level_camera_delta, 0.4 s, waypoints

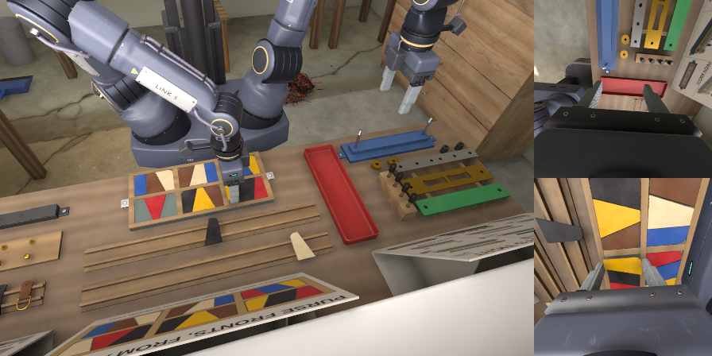R -73 644 504, 0 100 0, -26 0 97, 68. L 292 442 603, 0 100 0, 26 0 -97, 75. Camera 674, 2 77 64, 100 -2 0

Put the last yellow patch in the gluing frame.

R502513501500500500497 L500500500500500500500
